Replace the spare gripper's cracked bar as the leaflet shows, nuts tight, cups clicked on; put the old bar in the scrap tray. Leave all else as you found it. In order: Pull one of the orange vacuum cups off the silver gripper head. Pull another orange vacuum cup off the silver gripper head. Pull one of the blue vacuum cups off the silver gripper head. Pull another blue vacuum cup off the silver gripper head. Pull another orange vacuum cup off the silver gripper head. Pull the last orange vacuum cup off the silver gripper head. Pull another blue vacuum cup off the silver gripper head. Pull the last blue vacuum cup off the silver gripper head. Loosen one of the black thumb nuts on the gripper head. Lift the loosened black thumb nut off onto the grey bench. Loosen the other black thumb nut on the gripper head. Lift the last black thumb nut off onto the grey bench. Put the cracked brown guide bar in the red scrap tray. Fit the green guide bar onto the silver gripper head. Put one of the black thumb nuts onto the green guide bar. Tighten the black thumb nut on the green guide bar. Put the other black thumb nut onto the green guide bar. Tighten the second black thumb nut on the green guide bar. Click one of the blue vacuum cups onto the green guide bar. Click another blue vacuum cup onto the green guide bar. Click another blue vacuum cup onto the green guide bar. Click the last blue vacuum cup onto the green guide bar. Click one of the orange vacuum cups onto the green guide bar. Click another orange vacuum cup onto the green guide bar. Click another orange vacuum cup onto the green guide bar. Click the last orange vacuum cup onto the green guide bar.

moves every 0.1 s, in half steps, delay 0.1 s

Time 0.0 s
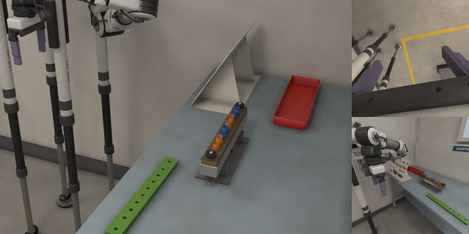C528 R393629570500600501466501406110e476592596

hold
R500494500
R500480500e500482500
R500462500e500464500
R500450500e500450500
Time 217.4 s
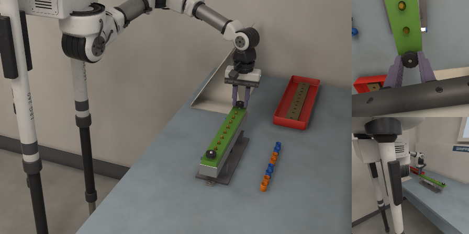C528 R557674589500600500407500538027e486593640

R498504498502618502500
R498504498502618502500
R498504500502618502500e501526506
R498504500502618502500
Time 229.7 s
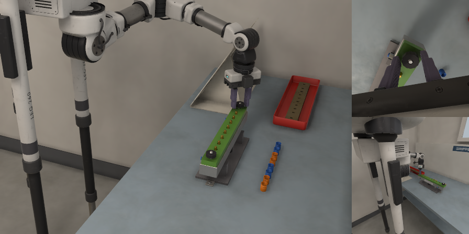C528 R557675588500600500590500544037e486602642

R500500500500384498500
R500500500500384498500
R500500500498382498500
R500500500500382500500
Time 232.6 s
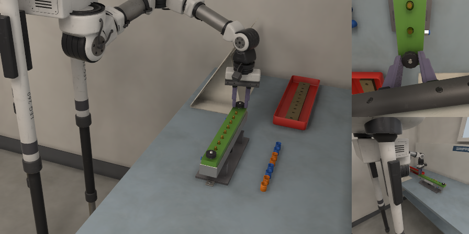C528 R557675589500600500403500525029e486592640

R500502500500618502500
R500502500500618502500
R500502498502618502500
R500502498502616502500e501520504
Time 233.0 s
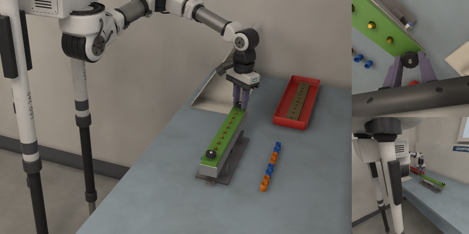C528 R557675589500600499451501587029e486596641

R500502500502616502500
R500502500502616502500
R500502500502618502500
R500502500502618502500
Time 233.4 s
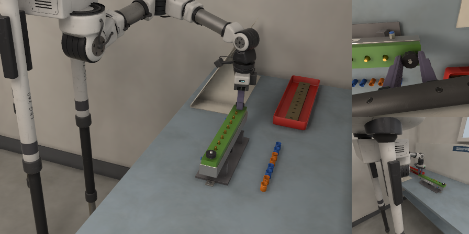C528 R557675588500600499528501596029e486600642

R500502500502618502500
R500502500502616500500
R500502500502616500500
R500502500502618500500
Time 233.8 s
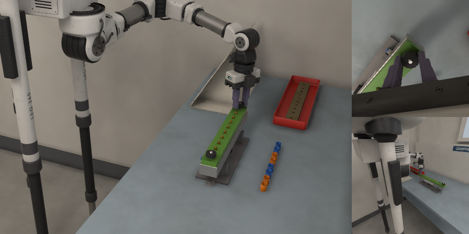C528 R557675588500600499589501546029e486602642

R500502500502618500500
R500502500502618500500
R500502500502616500500
R500502500502616500500e500514502
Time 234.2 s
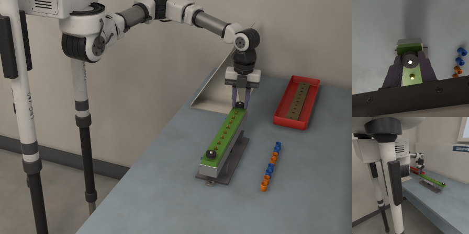C528 R557675588499600499595500467029e486604643

R500502500502618500500
R500502500502618500500
R500502500502618500500
R500502500502616500500
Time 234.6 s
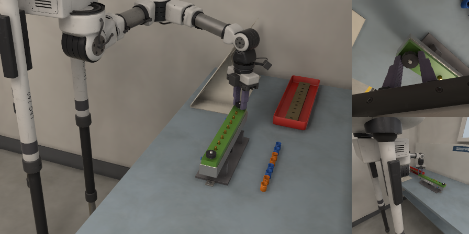C528 R557675588500600500542500409029e486606643

R500502500502614502500
R500502500502582502500
hold
R500502500502508500500
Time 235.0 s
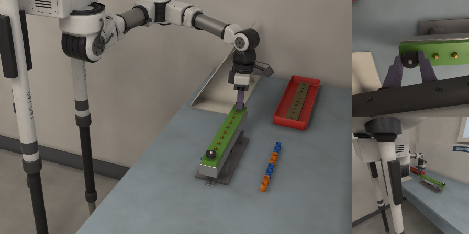C528 R557675588500600499478499402029e486607643

hold
hold
R500502500500500500514
R500502500502500500508
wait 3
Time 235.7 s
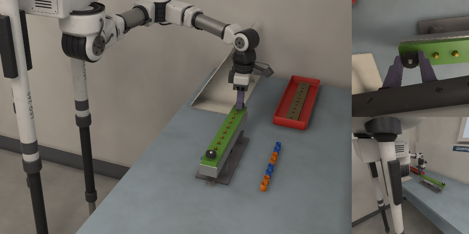C528 R557675588500600500477500403029e486607643

R502500500
R502498500500482500500
R500498500500442500500
R500498500498404500500
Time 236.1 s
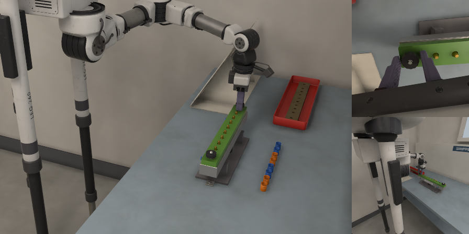C528 R557675588500600500480500402037e486607643

R500500500498386498500e500502500
R500500500500384498500
R500500500500384500500
R500500500500382500500
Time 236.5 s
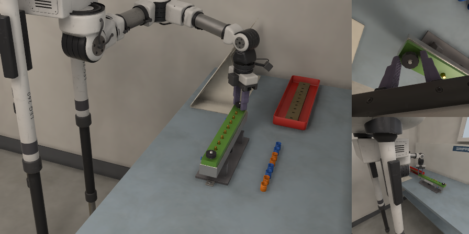C528 R557675588500600500549500413037e486606643

R500500500498382500500
R500500500500384498500
R500500500500384498500
R500500500500382498500
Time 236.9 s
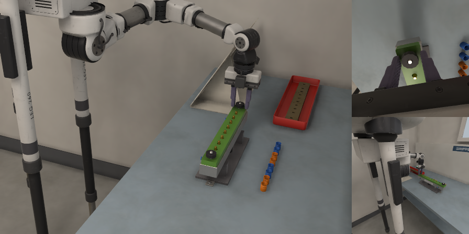C528 R557675588500600500597500475037e486604643

R500500500498382500500
R500500500498384500500
R500500500500384498500
R500500500500382498500
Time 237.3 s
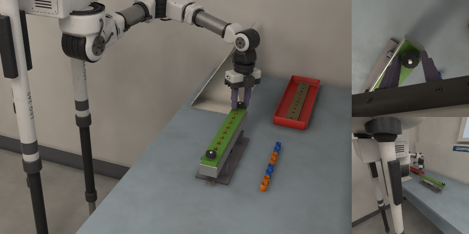C528 R557675588500600500585500553037e486602642

R500500500500382498500
R500500500498384500500
R500500500498384500500
R500500500500382500500
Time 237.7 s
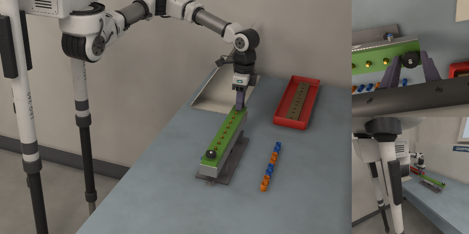C528 R557675588500600500521500598037e486599642

R500500500500382498500
R500498500500384498500
R500500502500384498500
R500500500500384500500e501490496
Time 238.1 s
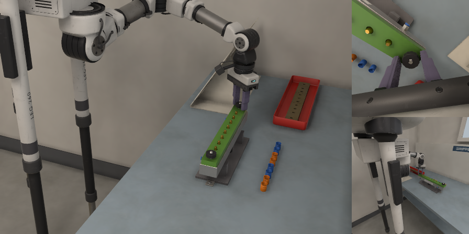C528 R557675588500600500444500583037e486596641

R500500500498382500500
R500500500498382500500
R500500500500382498500
R500500500500400500500
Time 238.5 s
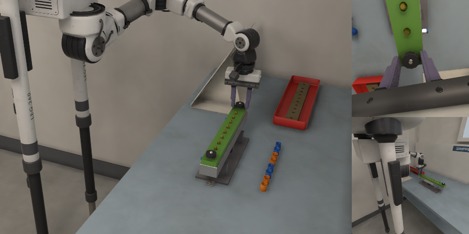C528 R557675589500600500401500517037e486594640

R500500500500442500500
hold
R500500498500498500500
hold
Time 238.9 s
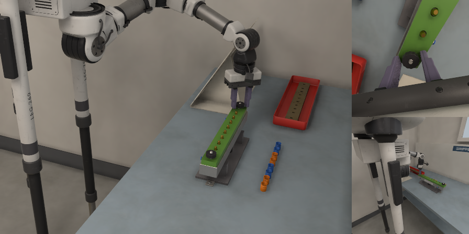C528 R557675588500600500404500471037e487591639

R500500500500500500463
hold
hold
hold
hold
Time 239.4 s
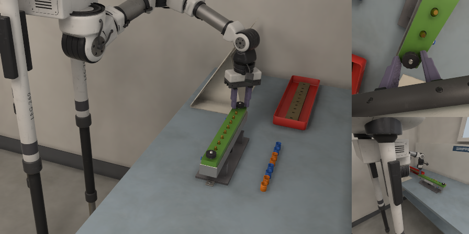C528 R557675588500600500404500471032e487591639

hold
R500500500500504500500
R500500500500536500500
R500500500500580500500
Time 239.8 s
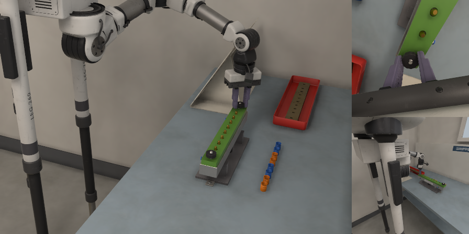C528 R557675588500600500404500473027e487591639

R500500500500608500500
R500500500500616500500
R500500500502616500500
R500500500502616500500
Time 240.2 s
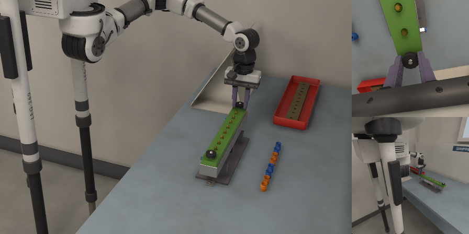C528 R557675588500600500410500544027e486594640

R500500500502618500500
R500500500502618502500
R500500500502618502500
R500500500502616500500e501520504
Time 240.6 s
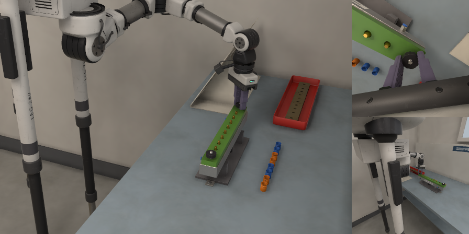C528 R557675588500600499469501595027e486597641

R500500500502616500500
R500500500502618500500
R500500500504618499500
R500500500504618499500
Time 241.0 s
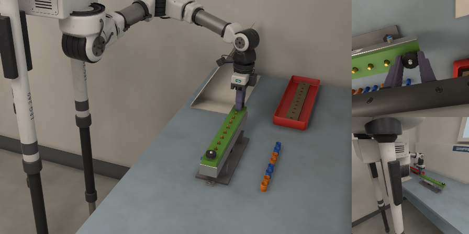C528 R557675588500600499547501588027e486601642

R500500500504616499500
R500500500502616500500
R500500500502618500500
R500500500504618499500
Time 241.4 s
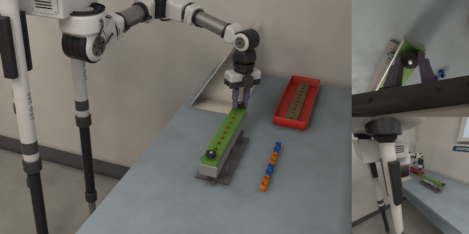C528 R557675589500600499596501527027e486603643

R500500500504618499500
R500500500502616500500
R500500500502616500500
R500500500502618500500
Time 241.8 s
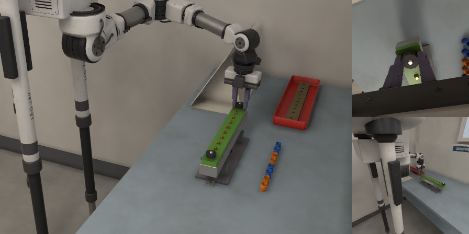C528 R557675589500600500586500450027e486604643

R500500500502618500500
R500500500502618500500e500516502
R500500500502616500500
R500500500502614500500
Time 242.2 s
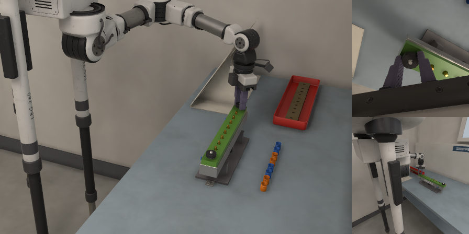C528 R557675588500600499523499403027e486606643

R500500500502580500500
R500500500502538500500
hold
hold
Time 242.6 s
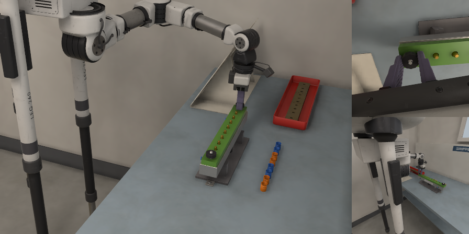C528 R557676588500600499477499403027e486608643

R500500500502500500514
R500500500502500500510
hold
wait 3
R500500500500498500500
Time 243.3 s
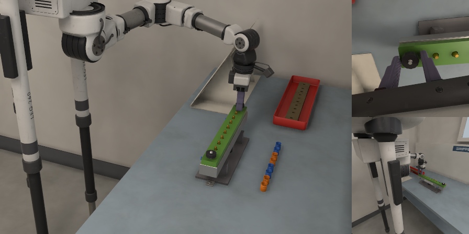C528 R557676588500600500477500403037e486608643

R500500500500464500500
R500498500500420500500
R500498500500392500500
R500500500500384498500
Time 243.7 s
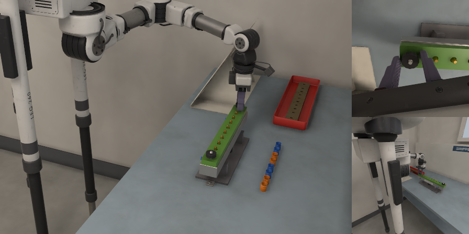C528 R557675588500600500502500400037e486607643

R500500500500382498500
R500500500500382498500
R500500500498384500500
R500500500498384500500
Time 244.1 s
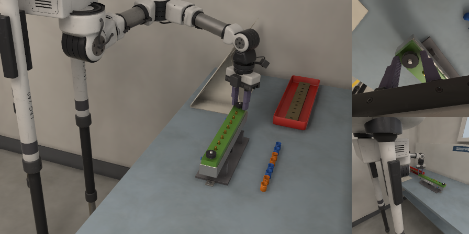C528 R557675588500600500573500432037e486605643

R500500500498382500500
R500500500500382498500
R500500500500384498500
R500500500500384498500
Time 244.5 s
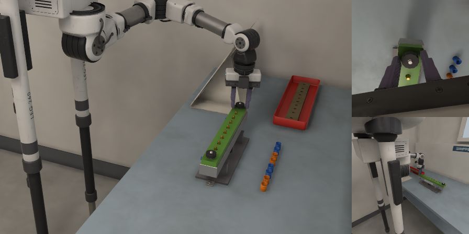C528 R557675588500600500600500506037e486603642

R500500500500384500500
R500500500498382500500
R500500500498382498500e498496500
R500500500500382498500
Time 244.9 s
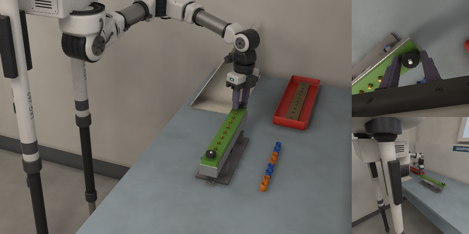C528 R557675588500600500566500576037e486601642

R500500500500384500500
R500498500500384500500
R500500500500384498500
R500500500500384498500
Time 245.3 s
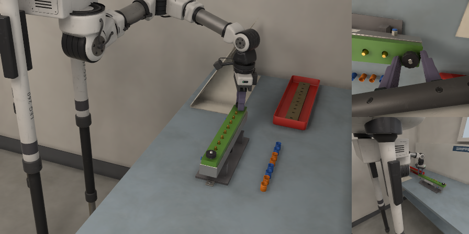C528 R557675588500600500491500600037e486599641

R500500500498382498500
R500500500498382500500
R498500500500382500500
R500500500500384500500
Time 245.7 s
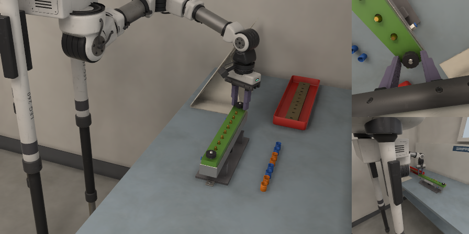C528 R557675588500600500422500562037e486596641

R500498500500384498500
R500500500498386498500
R500500500500418500500
R500500500500462500500
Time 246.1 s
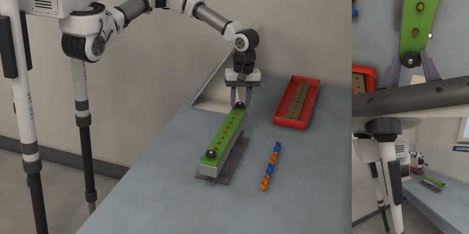C528 R557675589500600500401500487037e486591639

hold
hold
hold
R500500500500500500463
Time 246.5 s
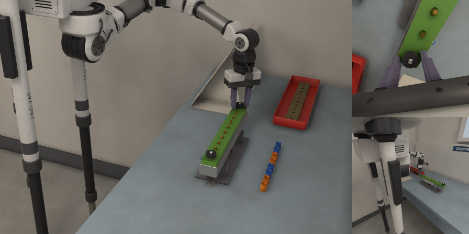C528 R557675589500600500404500471037e487590639

hold
hold
hold
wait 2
R500500500500516500500
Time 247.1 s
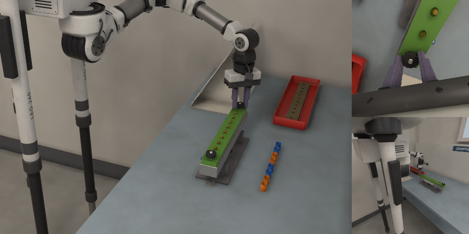C528 R557675589500600500404500471028e486590639

R500500500500556500500e499518506
R500502500500592502500
R500502500500608502500
R500502500500610502500
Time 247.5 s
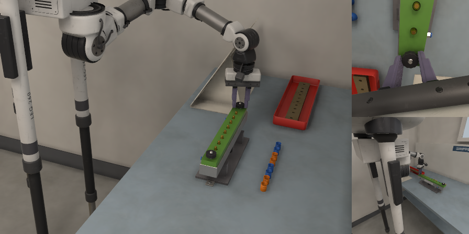C528 R557675589500600500401500513028e486593640

R500502500502610502500
R500502500502610502500
R500502500502610502500
R500502500502610502500
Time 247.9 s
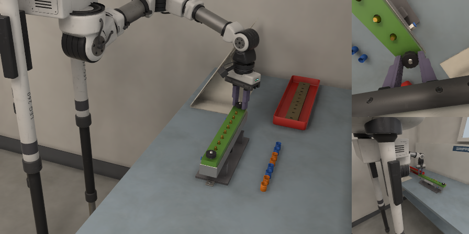C528 R557675588500600500437501577028e486596641

R500502500502610502500
R500502500502610502500
R500502500502612502500
R500502500502612502500e499516504
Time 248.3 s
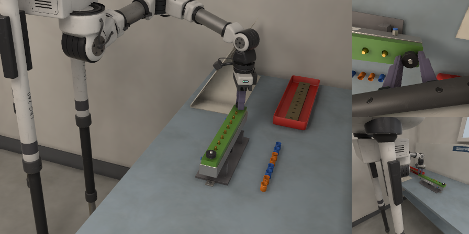C528 R557675588500600499507501600028e486599642

R500502500502610500500
R500502500502610500500
R500502500502610500500
R500502500502610500500
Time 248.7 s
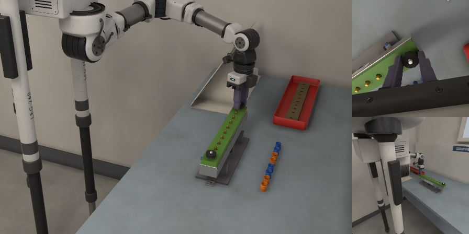C528 R557675588500600499574501567028e486602642

R500502500502610500500
R500502500502612500500
R500502500502612500500
R500502500502594500500
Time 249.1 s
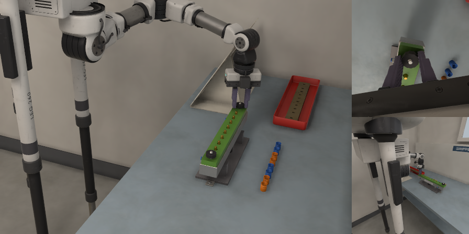C528 R557675588500600499600500497028e486603642

R500502500502556500500
hold
hold
hold
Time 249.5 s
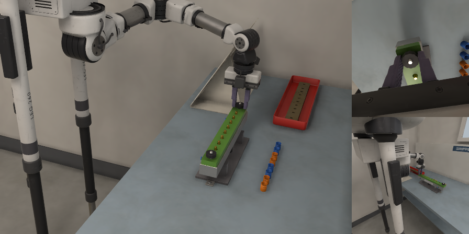C528 R557675588500600500593500464028e486604643

R500502500500514500500
R500502500500530500500
R500502500500538500500
R500502500500540500500e498510502
